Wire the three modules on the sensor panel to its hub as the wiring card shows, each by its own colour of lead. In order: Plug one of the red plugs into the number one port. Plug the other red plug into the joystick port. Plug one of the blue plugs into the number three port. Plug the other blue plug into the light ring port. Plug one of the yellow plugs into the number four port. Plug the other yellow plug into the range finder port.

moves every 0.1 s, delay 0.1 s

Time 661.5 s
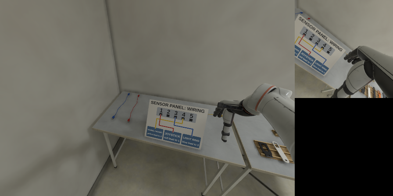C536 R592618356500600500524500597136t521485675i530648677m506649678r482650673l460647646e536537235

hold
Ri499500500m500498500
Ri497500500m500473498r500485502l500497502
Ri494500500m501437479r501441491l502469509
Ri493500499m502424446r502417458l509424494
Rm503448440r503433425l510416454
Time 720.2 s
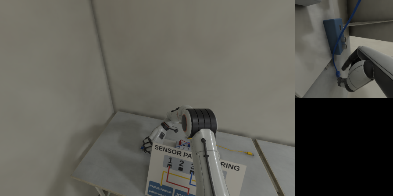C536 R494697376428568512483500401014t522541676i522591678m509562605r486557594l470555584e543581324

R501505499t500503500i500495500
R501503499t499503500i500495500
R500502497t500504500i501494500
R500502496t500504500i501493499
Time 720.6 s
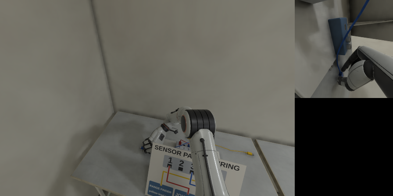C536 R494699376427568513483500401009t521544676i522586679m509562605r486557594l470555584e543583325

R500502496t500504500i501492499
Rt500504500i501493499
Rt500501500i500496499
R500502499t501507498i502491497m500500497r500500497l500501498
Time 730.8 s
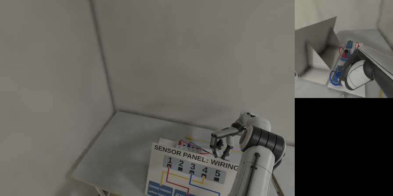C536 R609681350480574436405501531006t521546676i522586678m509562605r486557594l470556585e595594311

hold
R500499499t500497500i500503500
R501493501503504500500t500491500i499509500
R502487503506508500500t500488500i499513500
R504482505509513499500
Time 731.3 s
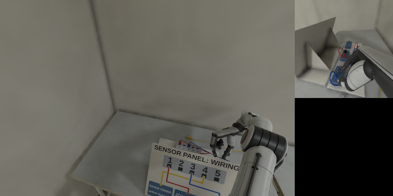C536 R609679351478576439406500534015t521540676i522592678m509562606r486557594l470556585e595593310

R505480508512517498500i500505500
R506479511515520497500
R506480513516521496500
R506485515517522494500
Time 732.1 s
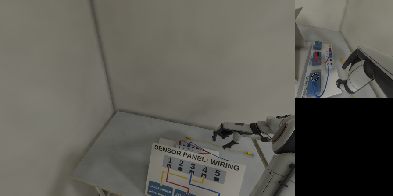C536 R614671367473596493437488577025t521534676i522599678m509562606r486557594l470556585e590564290

R508524527516515479500
R511531527513513477500
R514534527511512476500
R517529521508511477500
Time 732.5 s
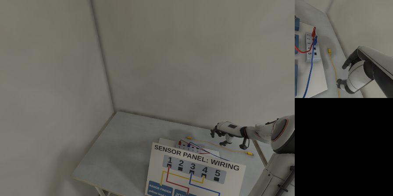C536 R622684382508598517453489587025t521534676i522599678m509562606r486557594l470556585e583557288

R521521515506510478500
R525509507506510479500
R529499500505511482500
R531487494505512485500
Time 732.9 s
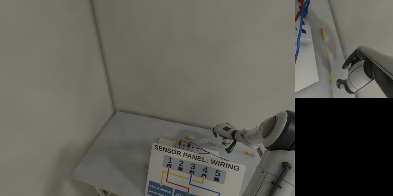C536 R634689386538590520465494593025t521534676i522599678m509562606r486557594l470556585e580556289

R531481490505512487500
R531477486505512489500
R531475485506513490500
R528476485506513490500
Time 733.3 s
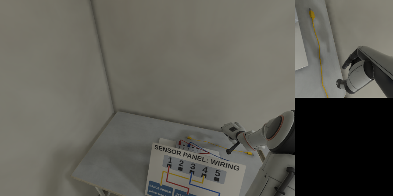C536 R647681382553583518479492597025t521534676i522599678m509562606r486557594l470556585e577553286

R525479485505513491500
R523483486504513491500
R522487486503513491500
R519493488501513491500
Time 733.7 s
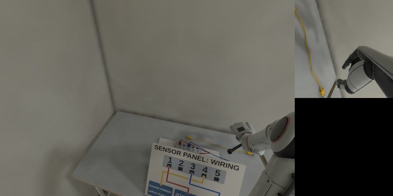C536 R659672375566574512498485599025t521534676i522599678m509562606r486557594l470556585e575550282

R517498489499513491500
R514506491497513491500
R511512493494514491500
R508519495492514492500
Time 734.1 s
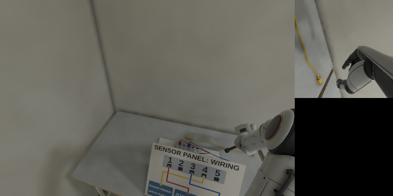C536 R666673371574567499514487598025t521534676i522599678m509562606r486557594l470556585e575551285

R505522499491512493500
R502524500491510495500
R500521500492508497500
R499514500495505498500
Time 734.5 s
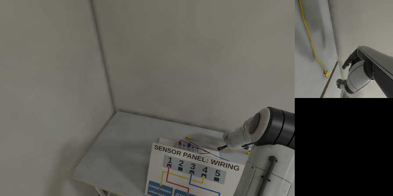C536 R668683369577560478529497596025t521534676i522599678m509562606r486557594l470556585e576559295

R499506500
hold
R500499500500500500500
hold
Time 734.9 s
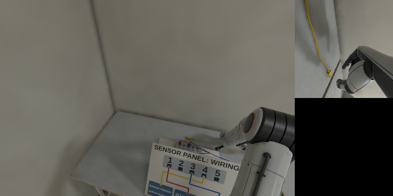C536 R668685369577559474532500595025t521534676i522599678m509562606r486557594l470556585e577562299

hold
R502508498t500506500i500495500
R505517498499500499500
R506521498i499495500
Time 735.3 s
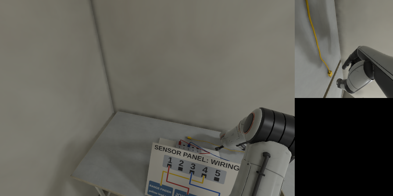C536 R669688369577559474532500595021t521537676i522597678m509562606r486557594l470556585e577563300

R505519498t500504500i500495500
R503516498i500495500
R501515498t500503500i500494500
R500512499t500503500i500494500
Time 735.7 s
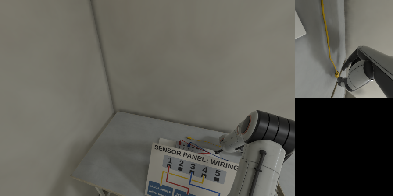C536 R671696368577558473532501595013t521542676i522591678m509562606r486557594l470556585e581569304

R500508499t500504500i501494500
R500505499t500504500i501494500
R500503500t500504500i501494500
R500502501t499504500i500494500
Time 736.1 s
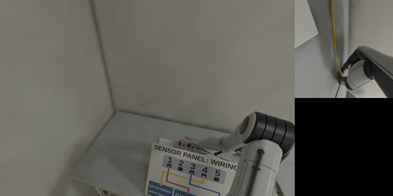C536 R672699368577558473532500595005t522546676i523583679m509562606r486557594l470556585e582571305

R500502502t500499500i501494500
Rt501505498i501495498m500500499r500500499l501500499
Rt502513496i502492496m500500496r500500496l501500496
Rt502519495i502488495m500499495
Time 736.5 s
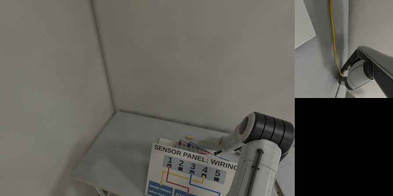C536 R672699369578557474532500595003t521546676i523579678m509562605r486557593l470556584e582572306

Rt501516496m500500495r500500496l501501496
R498500499m500500495r500500496l501501496
R498494499t502514496m500500496r500500496
R497485498501499500500i502486495m500500496r500501496l500501497
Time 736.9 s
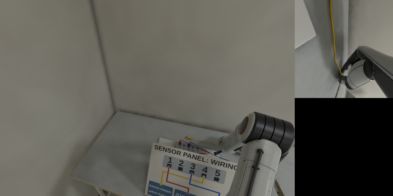C536 R672699369577557474532500595001t521548676i523580678m509562598r486557588l470557579e582572306

R492470497502499498500t502509498i502490497m500500496r500501496l500501497
R486460497503498499500t501505498i501494498m500500496r500501496l500501497
R482459497508496506500t501506498m500500496r500501496l500501497
R480462494513493514500t501509497i501491497m500501496l500501497
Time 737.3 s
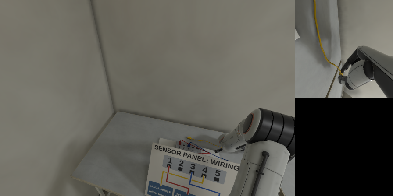C536 R667687369578558479529496596003t521547676i523580678m509562594r486558583l470558575e578564301

R478468493512493517500t501511497i501490497r499502498
R477474494508494517500t502513497i502489496m500501497
R476478496506494517500t502514496i502487495m500501498r499502499
R476481495504495515500t502514496r500502499
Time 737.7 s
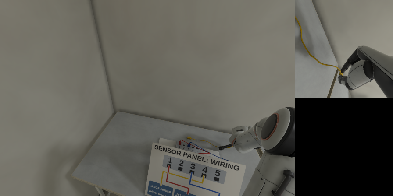C536 R657675368564577497521487597003t521548676i523580678m509563589r486560580l469559572e572550285

R475484496501496512500
R474486498500496511500
R475488499499496510500
R478490498498498507500
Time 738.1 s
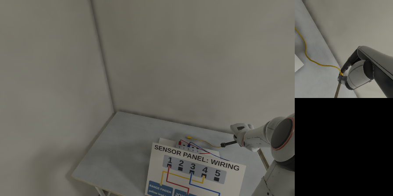C536 R645669367550586502516488598003t521548676i523580678m509564589r486561580l469559572e566544275

R479493499498498505500
R479493501498498504500t502512497i502489497
R479494501497498504500t502514496i502488496
R473493502497497504500i502486495
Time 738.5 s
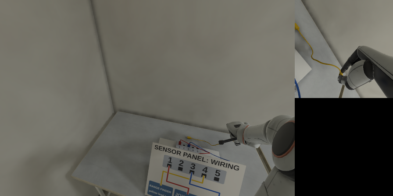C536 R635665367544590501514493599003t522548676i523580678m509564589r486561580l469559572e560541270

R459492502497495503500t502512497i502487496
R454492503498494503500t502511497i502489496
R467495502t502510497i502491497
R483499502500498501500t502511497i502489496
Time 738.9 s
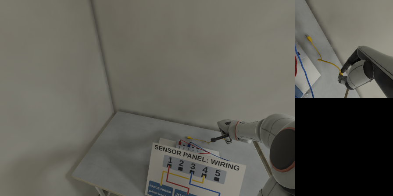C536 R621663368541591501507496600003t522548676i523580678m509564589r486561580l469559572e555539266

R488501502i501490497
R489500502501499501500t501506498i500494498
R489499502501499501500m500500501
R490499501501498501500
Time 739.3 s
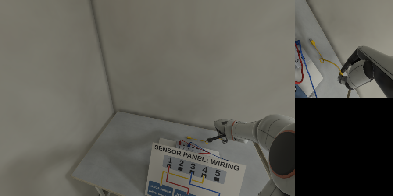C536 R616663369540591502505495600003t522548676i523580678m509564589r486561580l469559572e553538264

R490499501i501494498l500500501
R491499501501498502500
R491499501
R491499500501498502500
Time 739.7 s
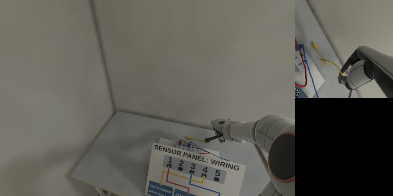C536 R612662370540592504504494600003t522548676i523581678m509564590r486561580l469559573e552538263

R490499500501497502500t501506499r500500501
R482499503503495505500e498498497
R471500505506491509500e496503492
R461500507509488515500t501507498
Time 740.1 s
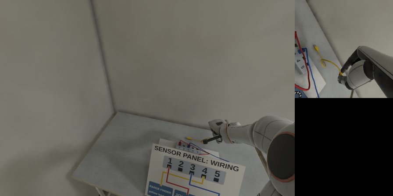C536 R609664371538592507501492600004t522547676i523580678m509564590r486561581l469559573e552537264

R454496508510485521500r499500499
R452505505508482528500
R459510504505481532500t501508498i501492498l501500499
R471512502501481532500t501510498i501490497
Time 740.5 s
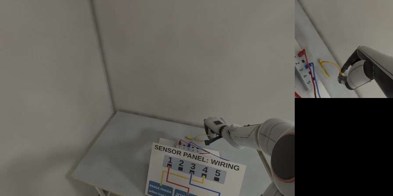C536 R595663376516596523488479597003t522548676i523581678m509564590r485561580l469559573e553538263

R486511503499483528500t501511497i502488496
R493509505498484524500t501512496i502487495m500500499
R494510504496482522500t502514496i503486495
R495509504495481520500i502486495
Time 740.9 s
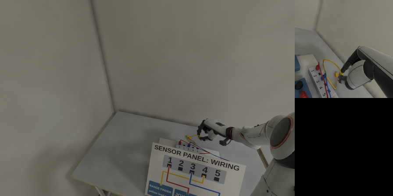C536 R585667377473595518472474592003t522548676i523580678m509564589r485561580l469559572e567545276

R496510504494479517500
R496510503494477514500
R496510503494475510500
R495509502494474507500
